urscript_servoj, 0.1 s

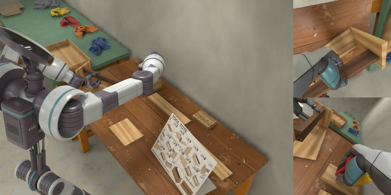R joints 92 17 -98 39 122 -51 -58, 915 -72 147, -1 -3 -100, 40 92 -3, 35, tips 21 31 153, 29 86 154, 6 87 154. L joints 99 48 -125 112 3 -55 -73, 737 232 168, 100 -6 1, -1 -3 100, 43, tips 21 -26 153, 29 -89 154, 5 -89 154. Torso joints 539. Base. Camera -608 -969 1500, 65 38 -66, 49 -87 -1
servoj([1.6060, 0.2892, -1.7179, 0.6855, 2.1343, -0.8928, -1.0085]) # right
rq_move(180) # right
set_thumb([0.021, 0.031, 0.153]) # right
set_index([0.029, 0.086, 0.154]) # right
set_middle([0.006, 0.087, 0.154]) # right
servoj([1.7201, 0.8431, -2.1891, 1.9529, 0.0566, -0.9540, -1.2667]) # left
rq_move(163) # left
set_thumb([0.021, -0.026, 0.153]) # left
set_index([0.029, -0.089, 0.154]) # left
set_middle([0.005, -0.089, 0.154]) # left
set_torso([0.539])
set_base([0.000, 0.000, 0.0000])

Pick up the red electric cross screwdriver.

servoj([1.6062, 0.2890, -1.7187, 0.6856, 2.1339, -0.8933, -1.0074]) # right
rq_move(211) # right
set_thumb([0.027, 0.076, 0.134]) # right
set_index([0.029, 0.054, 0.142]) # right
set_middle([0.007, 0.069, 0.148]) # right
servoj([1.7198, 0.8414, -2.1902, 1.9531, 0.0548, -0.9595, -1.2688]) # left
rq_move(195) # left
set_thumb([0.025, -0.074, 0.135]) # left
set_index([0.029, -0.056, 0.143]) # left
set_middle([0.006, -0.069, 0.146]) # left
set_base([0.000, 0.000, 0.0003])
